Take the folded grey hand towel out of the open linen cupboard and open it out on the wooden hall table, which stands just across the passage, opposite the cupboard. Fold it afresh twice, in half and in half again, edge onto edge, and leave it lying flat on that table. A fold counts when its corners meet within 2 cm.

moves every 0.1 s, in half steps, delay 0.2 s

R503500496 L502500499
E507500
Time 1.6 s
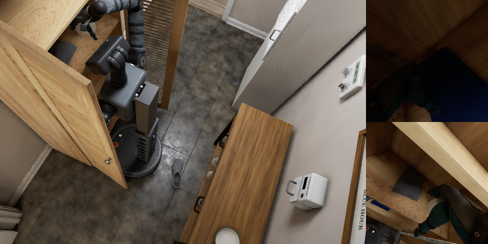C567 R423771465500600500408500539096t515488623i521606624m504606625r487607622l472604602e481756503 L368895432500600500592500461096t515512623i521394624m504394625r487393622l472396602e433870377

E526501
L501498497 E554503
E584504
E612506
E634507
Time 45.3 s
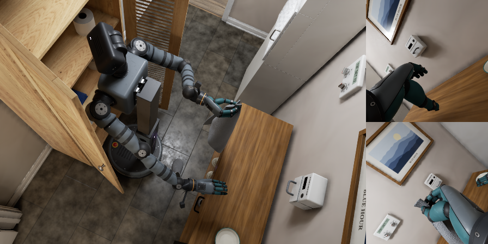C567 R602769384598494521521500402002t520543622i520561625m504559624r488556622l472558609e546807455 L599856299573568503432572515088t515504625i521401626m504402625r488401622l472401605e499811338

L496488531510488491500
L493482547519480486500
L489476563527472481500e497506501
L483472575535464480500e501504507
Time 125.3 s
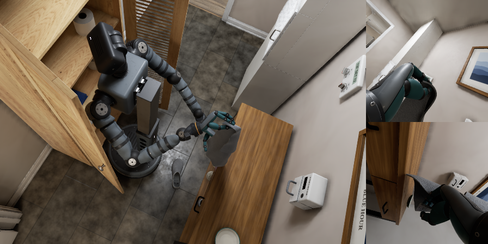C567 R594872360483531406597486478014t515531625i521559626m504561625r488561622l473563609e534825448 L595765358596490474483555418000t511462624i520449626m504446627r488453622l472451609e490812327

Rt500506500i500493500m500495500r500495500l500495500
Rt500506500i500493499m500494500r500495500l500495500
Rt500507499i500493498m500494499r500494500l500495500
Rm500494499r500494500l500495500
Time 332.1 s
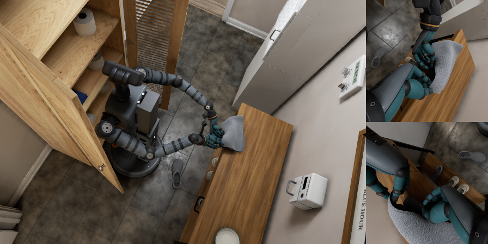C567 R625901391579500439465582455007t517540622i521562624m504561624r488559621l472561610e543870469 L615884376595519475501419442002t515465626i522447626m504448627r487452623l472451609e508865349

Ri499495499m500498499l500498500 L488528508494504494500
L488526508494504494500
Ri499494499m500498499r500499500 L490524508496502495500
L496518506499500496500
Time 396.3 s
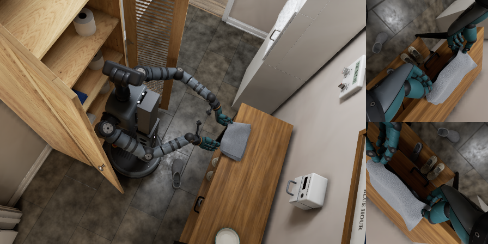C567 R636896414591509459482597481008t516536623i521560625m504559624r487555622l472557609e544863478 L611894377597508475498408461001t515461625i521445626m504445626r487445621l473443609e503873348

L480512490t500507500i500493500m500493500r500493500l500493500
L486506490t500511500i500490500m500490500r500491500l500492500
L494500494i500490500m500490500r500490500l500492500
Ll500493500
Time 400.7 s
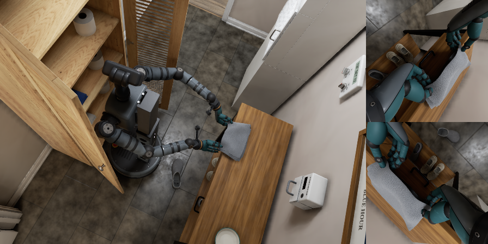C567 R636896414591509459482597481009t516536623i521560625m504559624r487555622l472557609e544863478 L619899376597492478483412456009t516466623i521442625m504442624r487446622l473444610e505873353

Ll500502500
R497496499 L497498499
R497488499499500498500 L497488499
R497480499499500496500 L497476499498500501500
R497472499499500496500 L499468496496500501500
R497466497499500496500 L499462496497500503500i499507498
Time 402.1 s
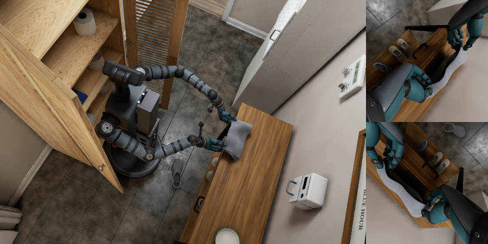C567 R636876410591501458489597479009t516536623i521560625m504559624r487555622l472557609e545858478 L620876370597493477484409463007t515465623i521444625m504442624r487447622l473445610e507865347

R495454472496500493500e507504475 L495450470494504502500e505496509
R494458468498500492500e507506470 L494454468494504502500t501487496i499508497m500503500r500501500l500501500e505494509
R493466465498500494500e508506466 L493464466494504500500e503494503
R492474463498500494500e507506464 L492474463496504499500e501498497
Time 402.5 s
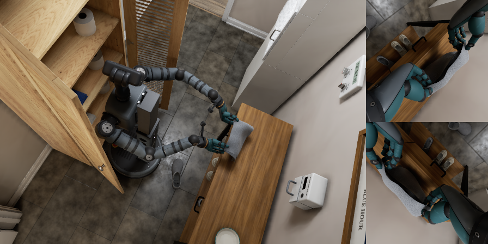C567 R636865404591496458494597477009t516536623i521560625m504559624r487555622l472557609e547859474 L619865364597493475485407467007t515465624i521443625m504442624r487448622l473445610e507864348

R491482459e507506462 L493482458496504499500t502487496m501504499l500501500e500498494
R491488459e505506463 L493488460496502499500e498496492
R494494475497498499500 L493494473i500509498r500501500e501498496
R495498491
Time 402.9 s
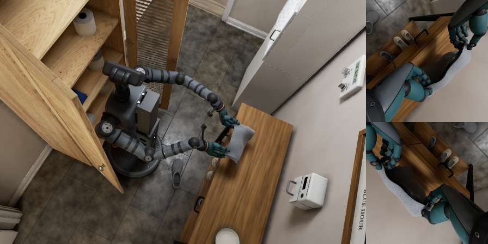C567 R635861395591494458496597476009t516536623i521559625m504559624r487555622l472557609e548860467 L618861356596493474485405471007t514465624i521443625m504443625r487448622l473446610e507864346

R496498499499500498500 L496498501t502486495
L496498501500502500500t502485495i499509497m500504499r500501500l500501500
hold
hold
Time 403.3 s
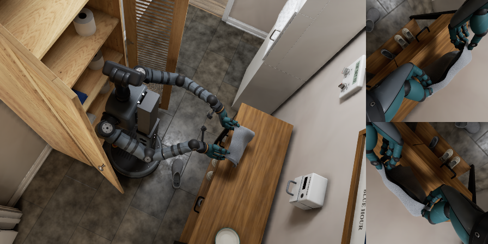C567 R634861394591493459497597475009t516536623i521559625m504559624r487555622l472557609e548861466 L618861355596493473485405472007t515465624i521444626m504443625r487449622l473447610e507864346

L497498499m500504498l500501500
hold
Li499509497
Lm500504499
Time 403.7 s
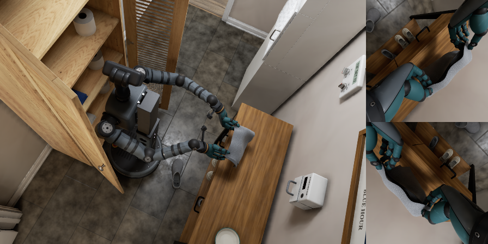C567 R634861394591493459497597475009t516536623i521559625m504559624r487555622l472557609e548861466 L618861355596493473485405472007t515465624i521444626m504444625r487450622l473448610e507864346

hold
Lt502484495
Lr500501500
hold
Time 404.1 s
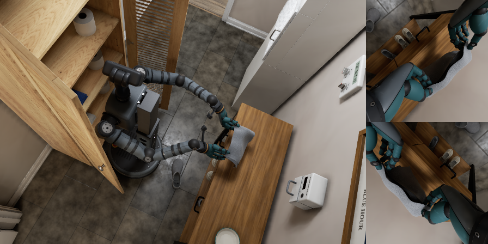C567 R634861394591493459497597475009t516536623i521559625m504559624r487555622l472557609e548861466 L618861355596493473485405472007t514466624i521445626m504444625r487450622l473448610e507864346

Li500510497l500501500
hold
Lm500505498
Li499510496
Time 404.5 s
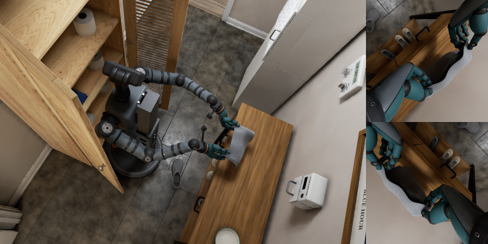C567 R634861394591493459497597475009t516536623i521559625m504559624r487555622l472557609e548861466 L618861355596493473485405472007t515466625i521445626m504444625r487451622l473449610e507864346

Lt502483494r500501500
hold
hold
hold
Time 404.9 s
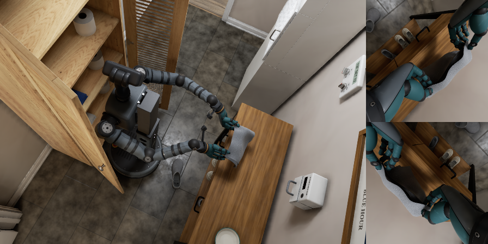C567 R634861394591493459497597475009t516536623i521559625m504559624r487555622l472557609e548861466 L618861355596493473485405472006t514466625i521445626m504444625r487451622l473449610e507864346

hold
hold
hold
hold
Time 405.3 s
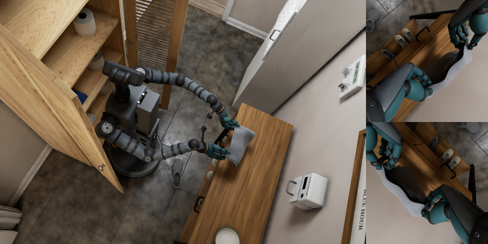C567 R634861394591493459497597475009t516536623i521559625m504559624r487555622l472557609e548861466 L618861355596493473485405472006t514466625i521445626m504444625r487452622l473449610e507864346

hold
R508512498 L504510494499500498500
R517524494 L513524489
R517530493499500498500 L514530491499502498500
R509526495 L508526493
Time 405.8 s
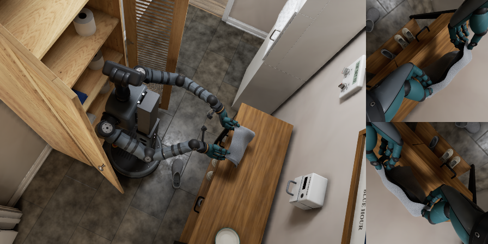C567 R637864394591493459497597475009t516536623i521559625m504559624r487555622l472557609e548861464 L620864354596492473484405472006t515466625i521445626m504444625r487452622l473449610e507864347

R501526497e501500496 L503526495499500498500
R499526498e501498497 L499524496
R498524501500500500500 L497524499e499498498
R494524502501500502500 L494524500501502502500e500494494
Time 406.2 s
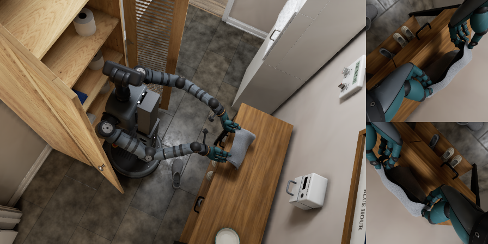C567 R638869393591492459497597475009t516536623i521559625m504559624r487555622l472557609e548861464 L622869353596491472483405472006t514466625i521445626m504444625r487452622l473449610e507865348

R486522502501500504500 L487522500501502504500e497498490
R481522506504500505500 L480522504502500506500e493502485
R477520507504500505500 L475522508502500506500e493502483
R475522508502500506500 L475522508502500506500e492506488
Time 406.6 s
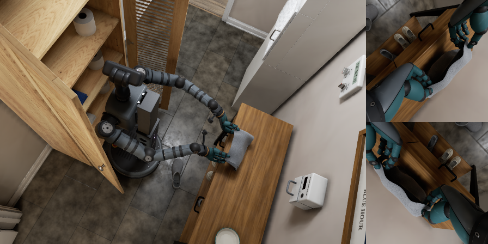C567 R637875393591494459495597475009t516536623i521559625m504559624r487555622l472557609e547863465 L621874353596493472485405472006t514466625i521445626m504444625r487452622l473449610e506865345

R475524508502500506500 L475524508502500508500e492512494
R478524509504500507500 L475524508502500508500
R477524507504500507500 L477524507502500508500t502483495
R477524507502500508500 L477526506502500508500
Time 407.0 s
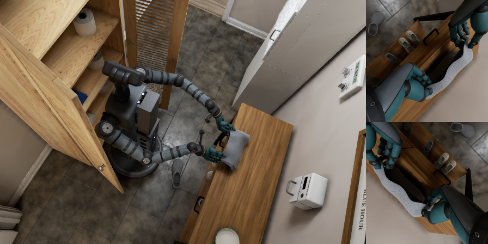C567 R633880396591499459491597478008t516536623i521560625m504559624r487555622l472557609e545866469 L616880355596499471490405470006t514465624i521445626m504444625r487452622l473449610e503868342

R477526507502500508500 L475526508502500508500
R475524508504500505500 L475526508502500506500
R475524508504502505500 L477524507502498506500
R477524507502500506500 L479524507502500506500
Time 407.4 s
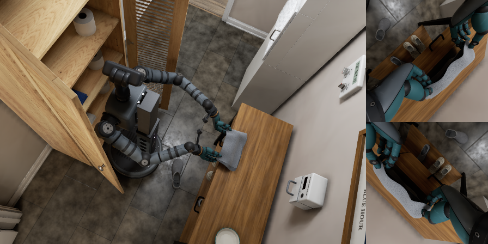C567 R628886397591505459485597480008t516536623i521560625m504559624r487555622l472557609e544867472 L611886357596505472496405469006t514465625i521444626m504443626r487452622l473449610e501871341

R481524506501500504500 L481524506501500504500
R483522506 L481522506501500504500
R485520505501500502500 L482522504
R486518502501500504500 L486518502501500502500
